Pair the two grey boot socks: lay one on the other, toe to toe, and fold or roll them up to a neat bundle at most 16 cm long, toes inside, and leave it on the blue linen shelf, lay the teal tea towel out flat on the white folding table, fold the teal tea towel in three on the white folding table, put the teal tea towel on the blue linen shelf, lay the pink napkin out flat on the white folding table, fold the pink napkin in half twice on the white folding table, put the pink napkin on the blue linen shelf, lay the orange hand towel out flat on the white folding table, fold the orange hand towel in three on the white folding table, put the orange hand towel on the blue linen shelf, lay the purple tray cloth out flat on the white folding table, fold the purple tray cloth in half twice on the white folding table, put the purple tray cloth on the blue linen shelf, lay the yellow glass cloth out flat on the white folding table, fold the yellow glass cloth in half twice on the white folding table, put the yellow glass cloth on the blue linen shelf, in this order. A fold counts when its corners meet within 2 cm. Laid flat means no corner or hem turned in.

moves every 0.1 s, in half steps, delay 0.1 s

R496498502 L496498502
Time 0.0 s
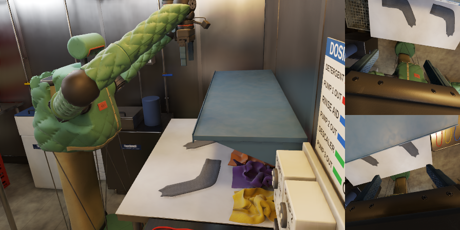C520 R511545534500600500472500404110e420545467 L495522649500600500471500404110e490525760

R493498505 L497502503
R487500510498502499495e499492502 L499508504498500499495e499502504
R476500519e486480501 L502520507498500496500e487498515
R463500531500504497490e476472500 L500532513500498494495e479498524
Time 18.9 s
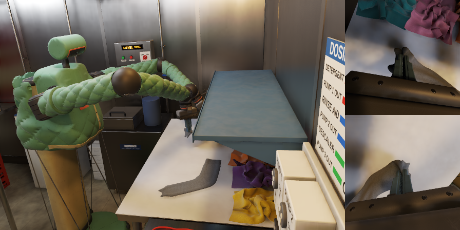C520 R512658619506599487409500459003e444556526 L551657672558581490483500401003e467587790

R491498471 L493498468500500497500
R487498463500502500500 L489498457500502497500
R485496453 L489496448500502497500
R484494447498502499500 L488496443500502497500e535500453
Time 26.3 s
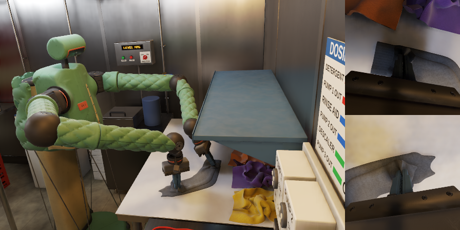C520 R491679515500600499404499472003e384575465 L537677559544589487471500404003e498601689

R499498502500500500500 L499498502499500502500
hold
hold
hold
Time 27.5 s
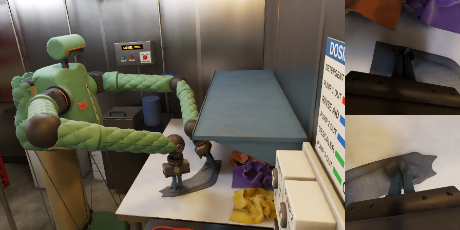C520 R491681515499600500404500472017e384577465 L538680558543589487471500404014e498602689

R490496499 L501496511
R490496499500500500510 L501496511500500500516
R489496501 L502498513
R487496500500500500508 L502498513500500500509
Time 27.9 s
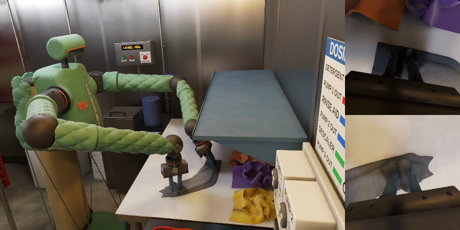C520 R489680515499600501404500472025e383577464 L538679560543589487471500404024e498602690

R488496498 L501496514
R488496498498500499509 L502496513500500500508
R489498501 L502498513
R489498501499500502508 L501498511500500500509
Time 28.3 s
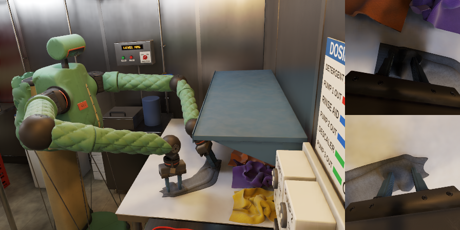C520 R487680514500600500404500472042e380577463 L539679562543589487471500404041e498602693

R487498500 L501498511
R490498499 L501498511
R493500499
L499498504
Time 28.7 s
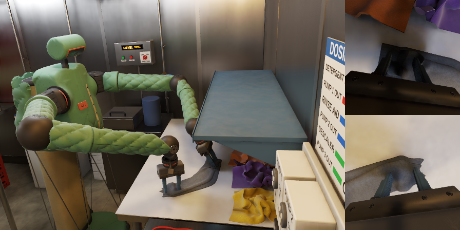C520 R485681513499600500404499472050e379577462 L540680564543589487471500404050e499603694

hold
hold
hold
L496486505500500500505
L494474508
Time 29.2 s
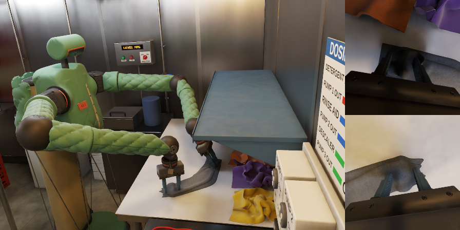C520 R485681513499600500404499472050e379577462 L540680564543589487471500404050e499603695

L489462509
L485456511
L479452516502500501500
L475454520502500504500e500482506
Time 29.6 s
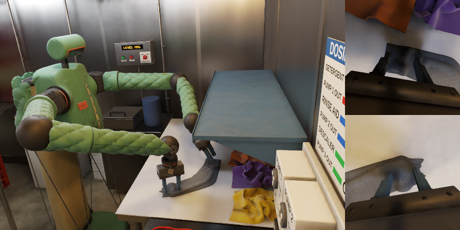C520 R485681513499600500404499472050e379577462 L537672566543589487471500404055e499600697

Re515508505 L467456527502500510500
L461458530502500513500e501482514
L457462529504500514500
L465456523505500512500
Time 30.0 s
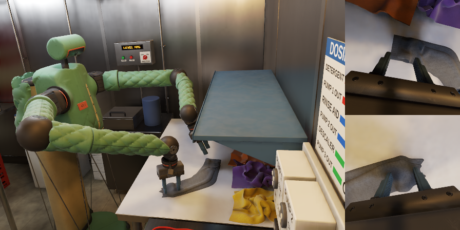C520 R485681513499600500404499472050e379578462 L530663571537592488471500404055e499594703

L472470521504500511500
L480478517503500508500
L490488512
hold
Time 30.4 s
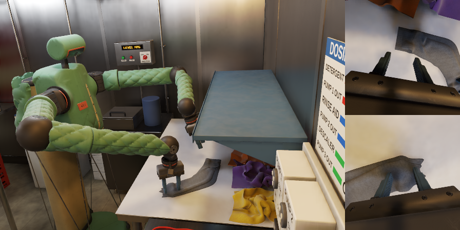C520 R485681513499600500404499472050e379578462 L525658575530595491471500404055e499591706

L499496502
hold
R497496503 L497496503499500502503
R497492503 L494494508499502502500
R497490503501500498497 L486490514500506500497
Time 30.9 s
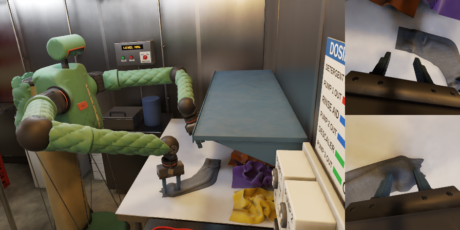C520 R485681513499600500404499472050e378578462 L525658575530595491471500404055e499591706

R496486502501500498509 L479484522500510500500
R494484500 L474480530499514502491
R494484500 L471478533500516503500
R492490501498502499495 L469478537500520503500e497494531
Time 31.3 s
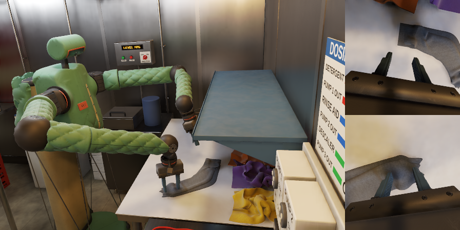C520 R484679513500600501404500472049e377577461 L521655579529595489465500406049e499590712

R487494500e504500501 L461474543502526504500
R483494499500500500491 L456468549502530504496
R483490499 L456464549502534504500
R480502499 L458478546503534503500
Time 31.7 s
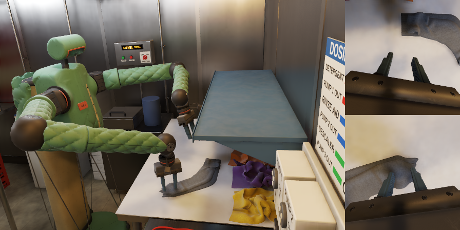C520 R482677512501600500404501472040e374576461 L513649587524596485448499415045e498585722

R489500501 L469478534503528503500
R493502502 L478482523502522504496
R496508502 L484486518502518504500
R497510503 L486488517502514501500
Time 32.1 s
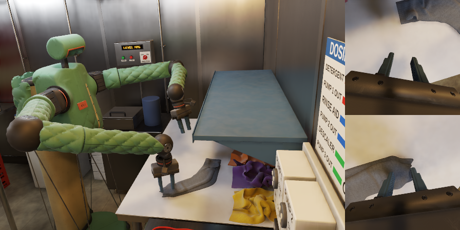C520 R479678512500600500404500472040e372577460 L506645595518597482431499428041e496584731

R497508503 L486490514502510501500
R497504503 L490492512502508501500
R497500503
L497498503500500500503
